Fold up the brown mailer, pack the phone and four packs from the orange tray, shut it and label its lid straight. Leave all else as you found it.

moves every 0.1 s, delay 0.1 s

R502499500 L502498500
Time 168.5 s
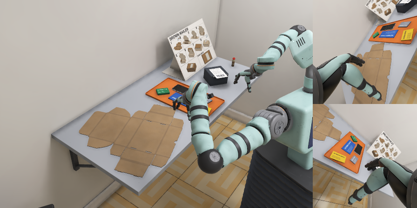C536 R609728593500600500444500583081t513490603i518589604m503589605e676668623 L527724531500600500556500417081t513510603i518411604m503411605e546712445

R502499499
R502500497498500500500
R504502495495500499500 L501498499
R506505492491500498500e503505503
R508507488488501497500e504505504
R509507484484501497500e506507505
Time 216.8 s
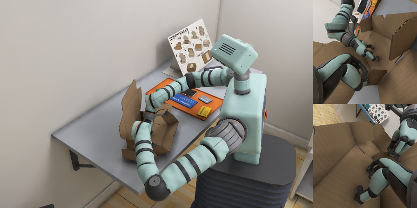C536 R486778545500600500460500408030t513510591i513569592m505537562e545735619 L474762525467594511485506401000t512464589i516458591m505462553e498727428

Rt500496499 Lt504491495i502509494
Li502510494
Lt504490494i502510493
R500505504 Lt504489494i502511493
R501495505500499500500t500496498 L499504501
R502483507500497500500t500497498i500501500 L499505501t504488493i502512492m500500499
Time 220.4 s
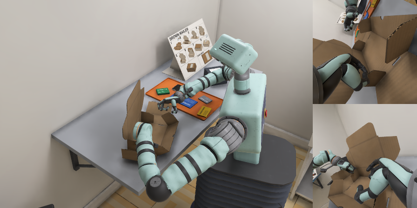C536 R511750566482528406402483513030t512510591i513569591m505537562e601737646 L475763525467594511484506401000t512464589i516458591m506462552e499727427

R506502501491507498500e497481508
R503502501494506499500e499491503
R502501500496503499500
hold
hold
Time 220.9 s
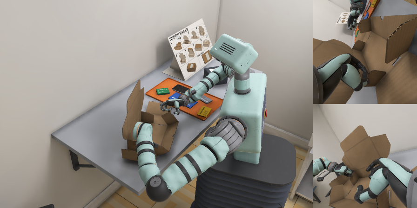C536 R513751567475519405404487523030t512510591i513569591m505537562e601732648 L475763525467594511484506401000t512464589i516458591m506462552e499727427

hold
hold
R499499500
R498499499
hold
hold
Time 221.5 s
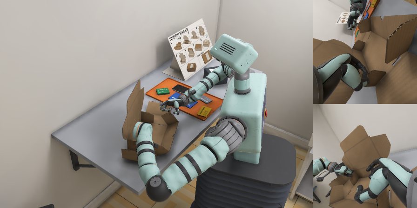C536 R513751566475519405404487523030t512510591i513569591m505537562e601732648 L475763525467594511484506401000t512464589i516458591m506462552e499727427

hold
Rt501499501i500500502
Rt502496507i500505508m500501510
Rt502490511i502512512m499512529
Rt499484511i503516510m498531539
Rt500484506i504511505m499548530
Rt499490502i504504501m500537513
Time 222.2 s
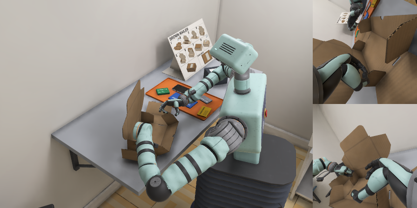C536 R513751566475519405404487523061t514497603i515585604m504556599e600732648 L475763525467594511484506401000t512464589i516458591m506462552e499727427

Ri502502500m500522502
Rt499498500m500511500
Rm500506500
hold
R500504499500501500500t500507502i500493501m500493500
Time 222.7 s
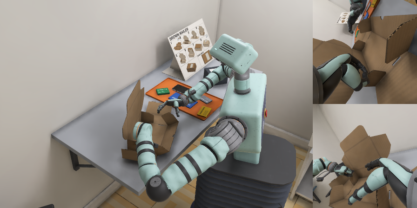C536 R513751566475519405404487523081t513489603i517589604m504589606e601732648 L475763525467594511484506401000t512464589i516458591m506462552e499727427

R501512499t500512502i500488501m500488500
R499514499500501500500t500512501i500488500m500489500
R495512500t500510500i500496500m500495500e496508497
R492510502i500497500m500495500
R490509503t500497500i500497501m500499500
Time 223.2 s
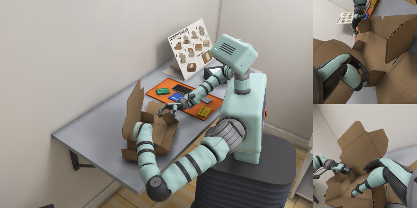C536 R511757566474519405404487524060t513504607i517576605m504578606e601736646 L475763525467594511484506401000t512464589i516458591m506462552e499727427

R488505503t500510500i500486499m500494499
R485499503t500495499i500501500m500500499
R482497503t499514499i500493499m500495499
R480498503t500528496i500485498m500491499
R479499504t501539490i500475495m500485498
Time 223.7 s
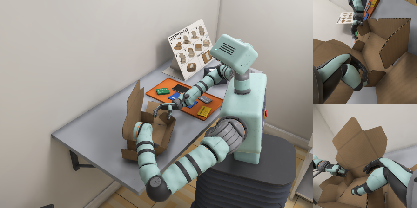C536 R504758568474519405404487524048t515509606i517567605m504572604e594736646 L475764525467594511484506401000t512464589i516458591m506462552e499727427

R479501504t497489499i500510500m500504501
R481502503t497473501 Li503513490
R485503502t498472502
R489504501t498485499
R494505499t499492499
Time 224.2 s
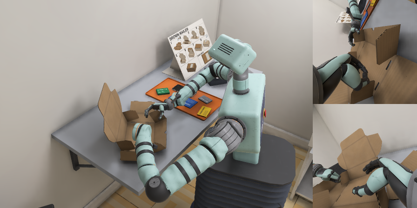C536 R493760570474519405404487524055t513505604i517572605m504573605e584733646 L474765525467594511485506401000t512464590i516458591m506462552e499728427

R498505498
R500503499t499498500
Rt498501500
Rt498502500
Rt498503500
R501498499t499504500 L501491500
